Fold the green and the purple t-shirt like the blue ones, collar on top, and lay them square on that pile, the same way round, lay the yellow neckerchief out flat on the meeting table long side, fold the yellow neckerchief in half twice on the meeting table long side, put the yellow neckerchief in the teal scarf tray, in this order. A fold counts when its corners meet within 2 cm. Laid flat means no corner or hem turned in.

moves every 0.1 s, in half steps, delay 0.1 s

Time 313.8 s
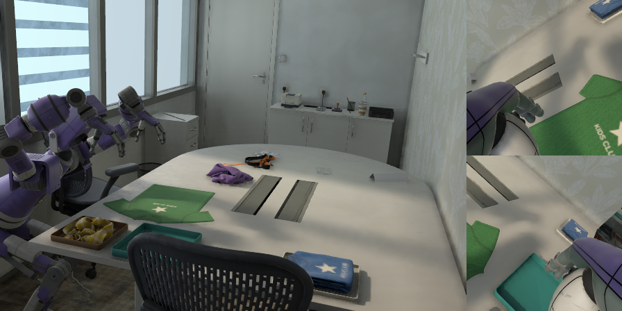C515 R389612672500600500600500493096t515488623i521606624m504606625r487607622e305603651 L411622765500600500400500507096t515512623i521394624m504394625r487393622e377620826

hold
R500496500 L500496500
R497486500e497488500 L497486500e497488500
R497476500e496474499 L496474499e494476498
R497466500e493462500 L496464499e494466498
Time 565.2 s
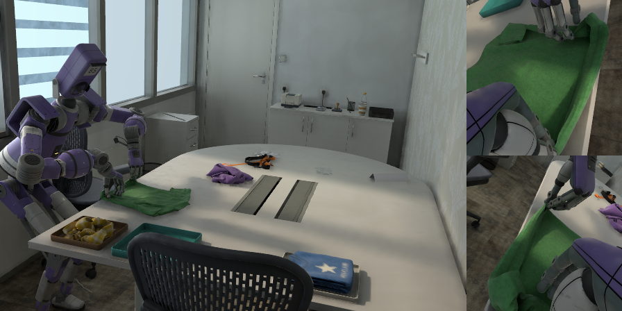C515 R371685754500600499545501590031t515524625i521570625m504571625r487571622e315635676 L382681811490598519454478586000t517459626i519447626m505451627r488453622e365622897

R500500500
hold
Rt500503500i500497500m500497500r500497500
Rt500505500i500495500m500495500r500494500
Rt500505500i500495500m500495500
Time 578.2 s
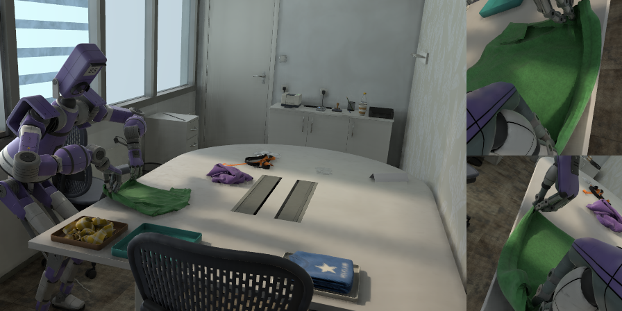C515 R371678752500600500552500585000t510540624i520549625m504553627r487547622e312632674 L382681811490598519454479586000t517459626i519447626m505451627r488453622e365622897

Rm501489495
hold
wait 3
R499492494500506500500
R498480489500512500500
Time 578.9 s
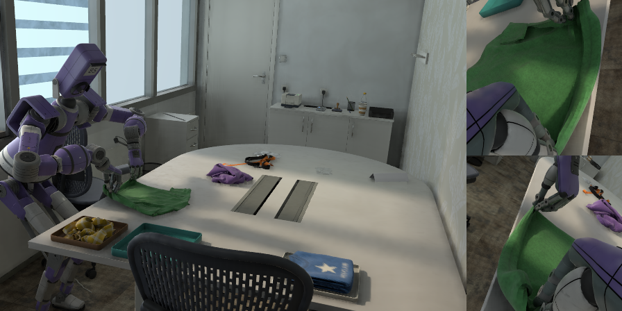C515 R371678752500600500552500585000t509540624i519549625m503554627r487547622e312632674 L382681811490598519454478586000t517459626i519447626m505451627r488453622e365622897

R500468483500516500500
R503462478500520500500
R502460477500522500500
R502462477500520500500
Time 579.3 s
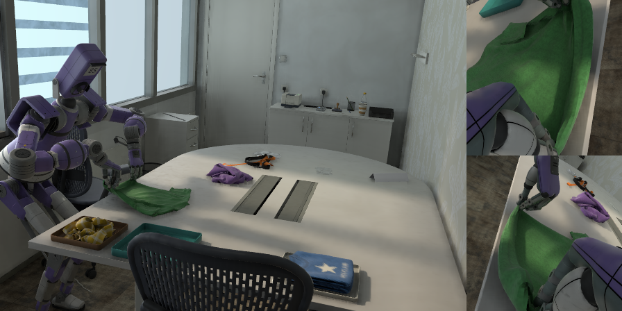C515 R371671748500600500564500577000t509540624i519549625m503554627r487547622e309629672 L382681811490598519454479586000t517459626i519447626m505451627r488453622e365622897

R500470483500516500500
R500478486500514500500
R500488493
R501496498
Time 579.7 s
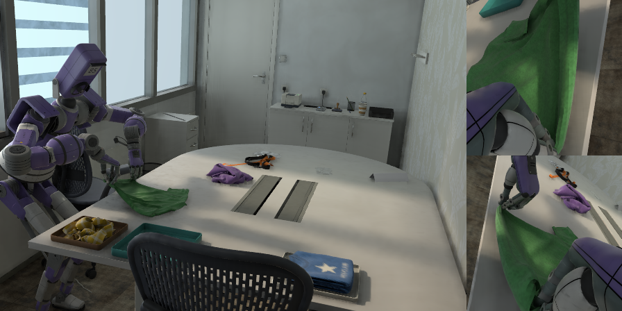C515 R371665744500600500572500569000t509540624i519549625m503554627r487547622e306625670 L382681811490598519454479586000t517459626i519447626m505451627r488453622e365622897

hold
hold
hold
hold
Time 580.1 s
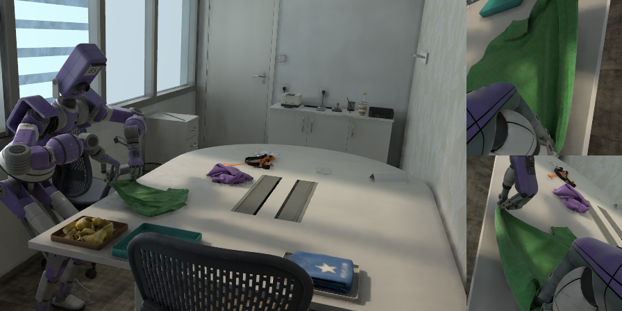C515 R371665744500600500572500569000t509540624i519549625m503554627r487547622e306625670 L382681811490598519454479586000t517459626i519447626m505451627r488453622e365622897

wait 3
R510494497 L508484496497498498500
R522488493500498500500e514490500 L519466494493494495500
R529486491 L529454491491492496500
R532490489500496500500 L534452490487490494500
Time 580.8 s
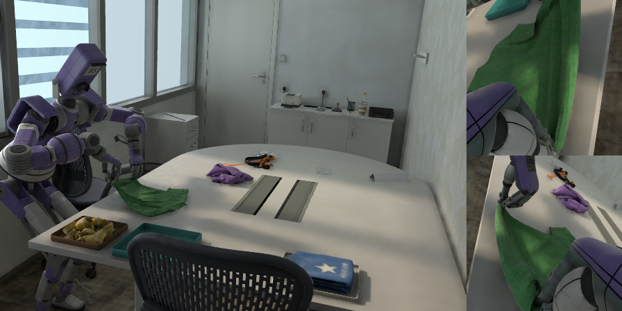C515 R373664743500600500572500570000t509540624i519549625m503554627r487547622e308624670 L384677810491598516451481585000t517460626i519447626m505451627r488453622e365621897

R538496488500496500500 L537466492487488491500
R541500487500496500500 L539482491487488491500
R540514489500496500500 L537496489485486490500
R539528491500496500500 L536506491485486487500
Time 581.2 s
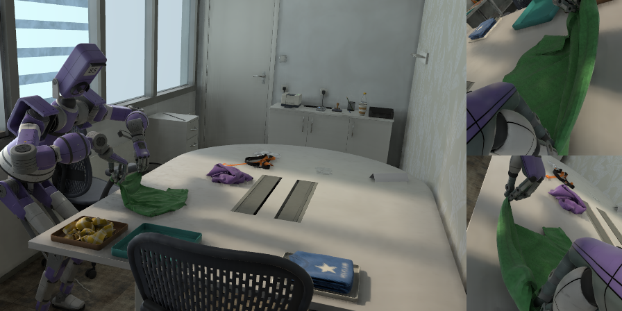C515 R381662741500600500570500572000t509540624i519549625m503554627r487547622e313624671 L392670807496600506444492582000t517460626i519447626m505451627r488453622e365619898

R539544491498496499500 L536516491483484486500
R536554491498496499500 L536526491485484487500
R530552492500496500500 L529530491488488489500
R523544495 L520530492490492490500
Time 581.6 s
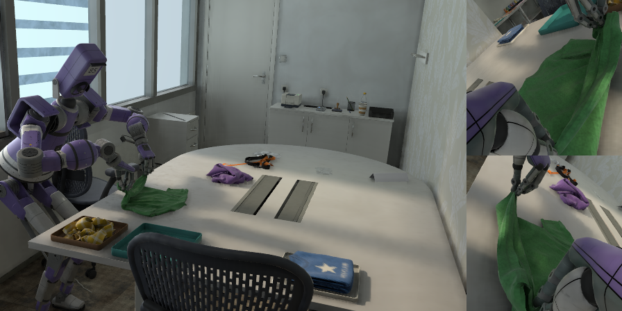C515 R390671738500600500567500574000t509540624i519549625m503554627r487547622e317628674 L400673805505600495434507575000t517460626i519447626m505451627r488453622e363621899

R510524497 L511518498493494495500
hold
R500500500
hold
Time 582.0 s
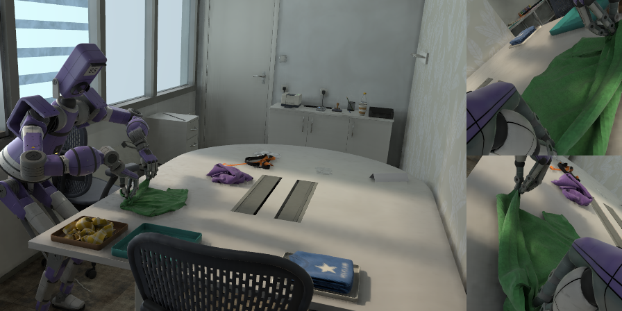C515 R393677738500600500566500575000t509540624i519549625m503554627r487547622e318631675 L403677804509599490431514572000t517460626i519447626m505451627r488453622e362624899

R500500500500498500500
hold
Lt500478491i501512495m499504496r499496500
Lt499498497i502496499m498489499r499486501
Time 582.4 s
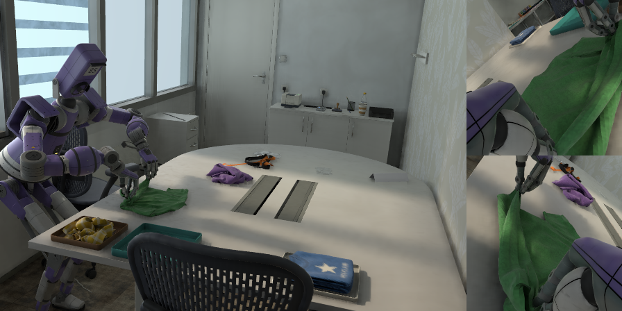C515 R393677738500600500566500575000t509540624i519549625m503554627r487547622e318631676 L403677804509599490431513572000t517460626i519447626m505451627r488453622e362624899

Lt498516499i502484500m499477501r499475502
Lt498520499i501483499m500483500r500483500
Lt499518499i500485499m500488499r501491498
Lt500507499i500494499r501496498
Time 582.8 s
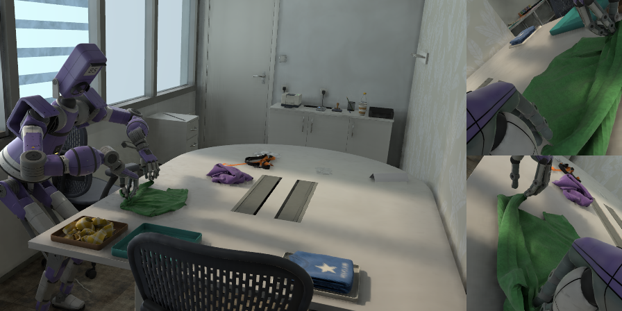C515 R393677738500600500566500575000t509540624i519549625m503554627r487547622e318631675 L403677804509599490432513572028t515474625i521431626m504432626r487431623e362624899

Li500499500
hold
hold
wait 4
L488506504503502502500
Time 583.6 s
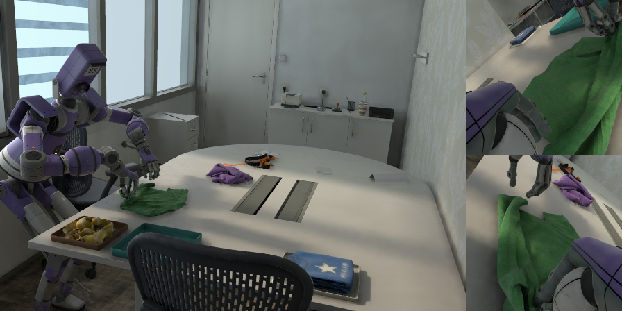C515 R393677738500600500566500575000t509540624i519549625m503554627r487547622e318631676 L403677804509599490431513572035t515478624i521428625m504428625r488427621e362624899

L474514509508504506500
L464516513512506511500
L458514514514508515500
L459508510517510514500
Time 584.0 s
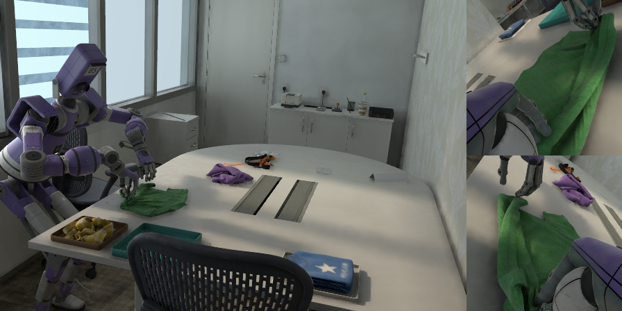C515 R393677738500600500566500575000t509540624i519549625m503554627r487547622e318631676 L397680806503600497433505575035t515478624i521428625m504428625r488427621e362624899

L460502504517510514500
L466494500515512513500
L472486498513516509500
L477470494511518508500e524488483
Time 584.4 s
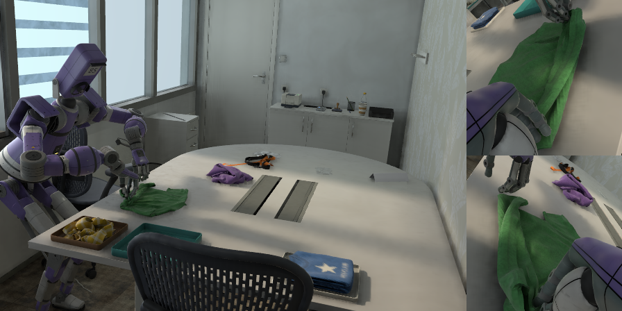C515 R393677738500600500566500575000t509540624i519549625m503554627r487547622e318631676 L388680808494599509441489580035t515478624i521428625m504428625r488427621e364624898

L480456491511518508500
L486456492510514507500
L491464491507512505500
L496480495
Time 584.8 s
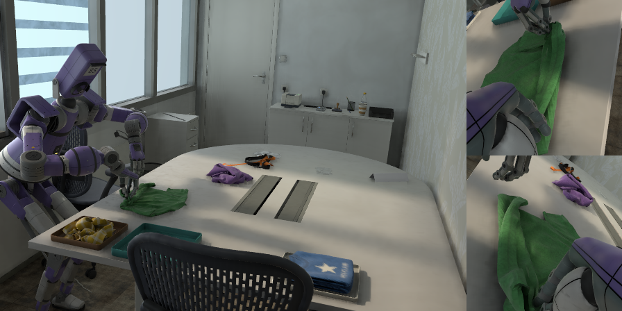C515 R393677738500600500566500575000t509540624i519549625m503554627r487547622e318631675 L385672807491598517451481585035t515478624i521428625m504428625r488427621e369621894

hold
hold
L500500500
R500504500 L500500500502500501500
R500520500
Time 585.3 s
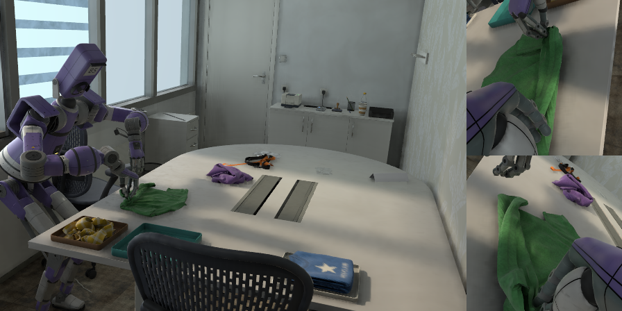C515 R393677738500600500566500575000t509540624i519549625m503554627r487547622e318631675 L384669806490598518453479586035t515478624i521428625m504428625r488427621e370621893

R498534499 L500500500500500500500
R500526497
L500500500
hold
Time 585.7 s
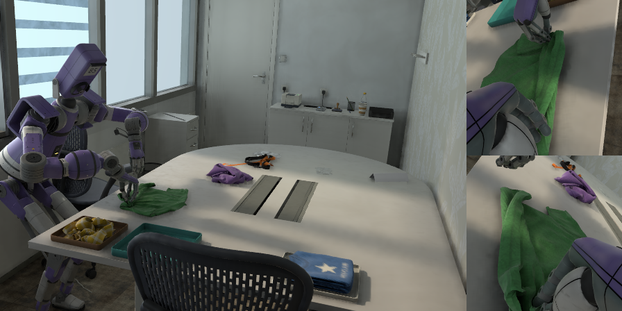C515 R393682737500600500566500575000t509540624i519549625m503554627r487547622e318633676 L384669806490598519453479586035t515478624i521428625m504428625r488427621e370621893

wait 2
Rt508522491i501487495m501490495r500501500
Rt507510496i501498499m501498497r500508501
Rt506493500i499513501m501510499r500514501
Rt505485500i498520501m501514499r500516500
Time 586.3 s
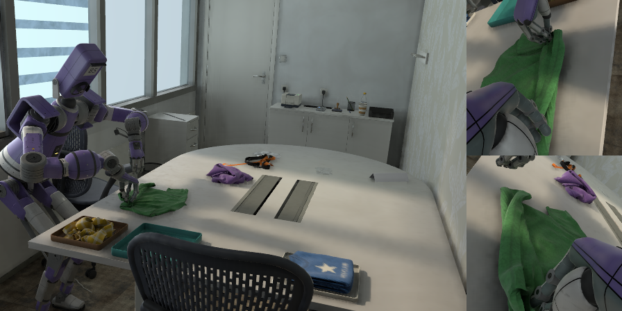C515 R393682737500600500566500575000t510540624i522548625m503555626r487552622e318633676 L384669806490598519453479586035t515478624i521428625m504428625r488427621e370621893

Rt505483501i499521500m501514499r501510499
Ri500513499m500507499r500509499
Rt500497500i500504500m500502500r500506500
hold
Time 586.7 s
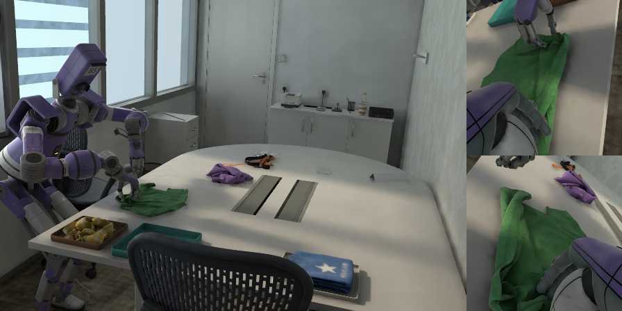C515 R393682737500600500566500575029t515525624i521569625m504569625r488565621e318633676 L384669806490598519453479586035t515478624i521428625m504428625r488427621e370621893

hold
Ri500499500
hold
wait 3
R500488500499506502500 L516498499502492501500t500498500i500502500m500503500r500502500
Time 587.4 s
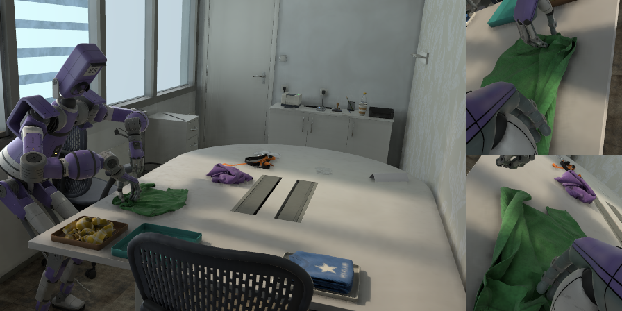C515 R393682737500600500566500575029t515525624i521569625m504569625r487569622e318633676 L384669806490598519453479586035t515478624i521428625m504428625r488427621e370621893

R500474500498510503500 L531496498502484501500i500501500m500501500r500504500
R502462501494516505500 L545496495503478502500t501491499i500505499m500503499
R503458502493518507500 L552498495505474503500t500498500i500502500m500502500
R503466502493520507500e520482502 L548498497505472503500t500494499i500504499m500503499
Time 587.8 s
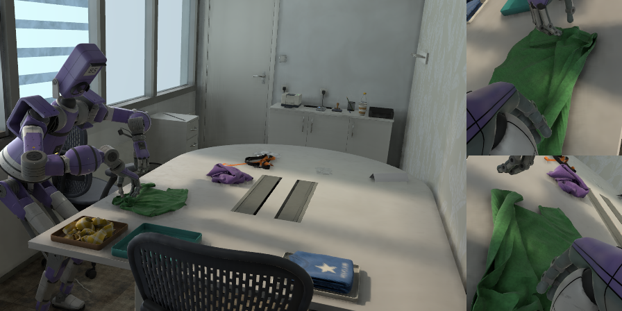C515 R393676737497600497572504569029t515525624i521569625m504569625r487569622e319631676 L391669805486597519443476579026t516473624i521432625m504430625r488431621e373621891

R500476503494522508500e519486504 L540496499503474502500t499502501i500500501m500501501
R499484504493526510500e521490505 L533498499503478502500t500496500i500502500m500501500
R499488504495528511500 L527500500503484502500t500503501i500499501
R499492509495528511500 L524502500502486501500i500499500
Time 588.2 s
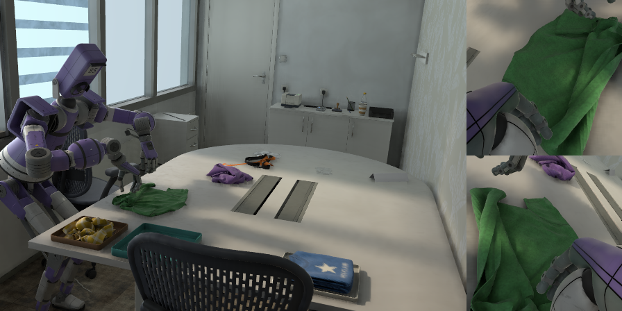C515 R393671738490599494582512557029t515525624i521569625m504569625r487569622e323628677 L399668805481596519431473567024t515472624i521433625m504432625r488431621e376622886

R496496512495528511500 L524504500502486501500
R494498515495526511500 L522504501502486501500m500499500
R493498517495526511500 L517504500502486501500
R492496519495528511500 L513506499502486501500
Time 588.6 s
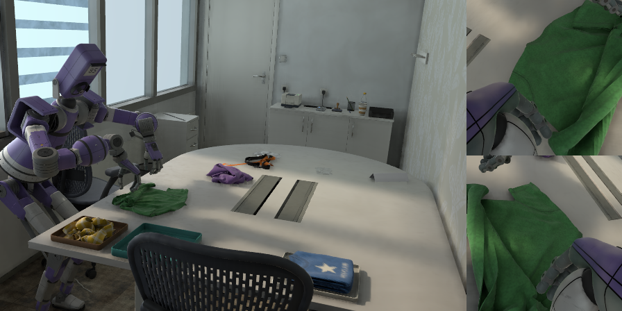C515 R391670741479598493591522535029t515525624i521569625m504569625r487569622e329628679 L404669805477596517424471558027t515474625i521432625m504432625r488431621e378623884

R489496522495528511500 L512508501502486501500
R492498519496522509500 L506508502502490501500
R494500515497516508500 L502508501502492501500
R495502507
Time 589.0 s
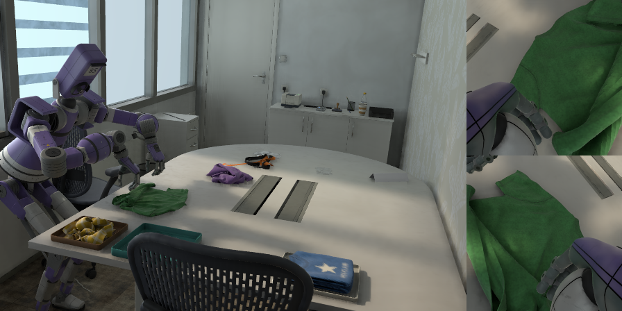C515 R389669745471596495594530517029t515525624i521569625m504569625r487569622e334629683 L406670805474595516419469551027t515474625i521432625m504432625r488431621e379624883

R499502502499502502500
R500500500
hold
R497500500t500502500i500498500m500498500r500499500 L501500498m500501500e502492501
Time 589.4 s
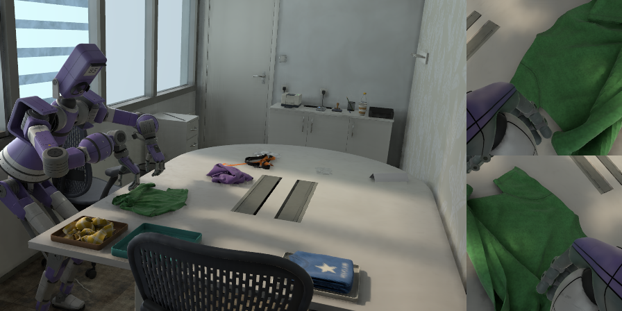C515 R389670745469595495594531514029t515525624i521569625m504569625r487569622e336629684 L406671805474595516419469550027t515474625i521432625m504432625r488431621e379624882

R490504497500504497500t500504499i500497499 L503502495498498499500
R477508494501510496500t500501500i500499500m500499500r500499500 L506504492498494496500
R466512493500514493500t500504499i500497499m500499499 L505508489496492495500
R460514491500516490500t501511498i500493499m500497499 L506510487497490493500
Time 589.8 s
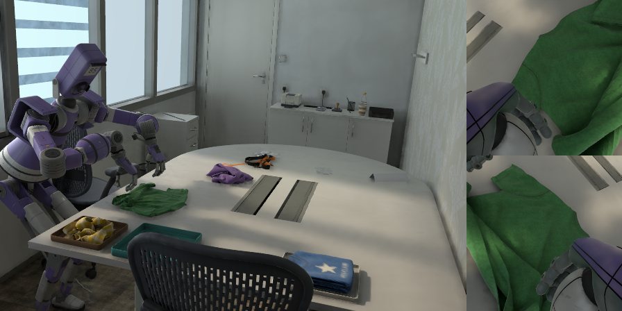C515 R385671745472596497595529510025t515527624i521567625m504567625r487568622e334630683 L407671804475596514417471548027t515474625i521432625m504433625r488431621e379624882

R461518492501518488500t500499500i499500500m500499500 L507514490496488492500
R469520492501518488500t499495502i500504501m500501501 L504518491496488492500
R475524494500518490500t499493502 L503522492496490492500
R479526495500518490500 L505524493496490492500
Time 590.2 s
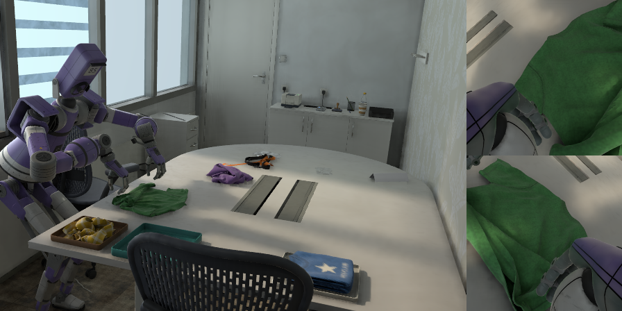C515 R378675743480598500598520497023t515528624i521566625m504566625r487568622e326633679 L408675801479597510412477541027t515474625i521432625m504433625r488431621e379626881

R485526497501516491500e481510496 L502526497497490493500
R491528499500512493500 L498526499497492493500
R495530497 L498530499
R498532496500502500500 L502534501
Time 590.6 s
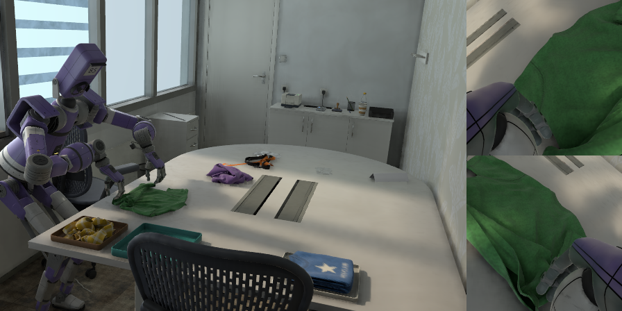C515 R375681743486599502598514486026t515526625i521567625m504567625r487568622e321636679 L409681800484598506408482536027t515474625i521432625m504433625r488431621e378629881

R501530498 L502532501
R502524501 L500526500
R499512502 L500514500
hold
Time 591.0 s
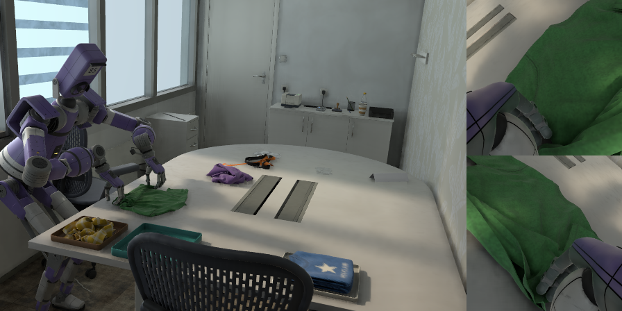C515 R375687743486599502598515486026t515526625i521567625m504567625r487568622e319638679 L409687800484598506408482536027t515474625i521432625m504433625r488431621e377632881

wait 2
Rt500506500i500495500m500495500r500495500 Lt500494500i500505500m500504500r500504500
hold
Rt500506500i500495500m500494500r500495500 Lt500495500i500505500m500505500r500504500
Rt500505500i500495500m500495500r500495500 Lt500495500i500505500m500505500r500504500
